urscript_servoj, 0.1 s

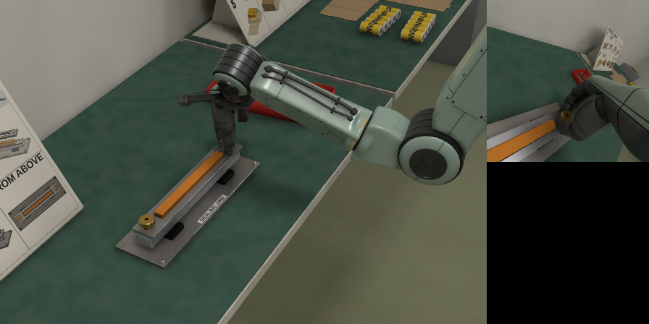R joints -25 15 95 -32 -90 55, 618 145 921, 0 0 -100, 81 -59 0, 26, tips 19 33 149, 31 78 150, 8 78 150, -14 51 67. Torso joints 740. Camera -263 870 1737, 60 -52 -61, -68 -74 -4
servoj([-0.4423, 0.2534, 1.6652, -0.5573, -1.5698, 0.9683])
rq_move(198)
set_thumb([0.019, 0.033, 0.149])
set_index([0.031, 0.078, 0.150])
set_middle([0.008, 0.078, 0.150])
set_ring([-0.014, 0.051, 0.067])
set_torso([0.740])

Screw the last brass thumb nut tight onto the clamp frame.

servoj([-0.4431, 0.2528, 1.6638, -0.5587, -1.5681, 0.9694])
rq_move(171)
set_thumb([0.020, 0.027, 0.149])
set_index([0.031, 0.083, 0.150])
set_middle([0.008, 0.084, 0.150])
set_ring([-0.013, 0.048, 0.075])
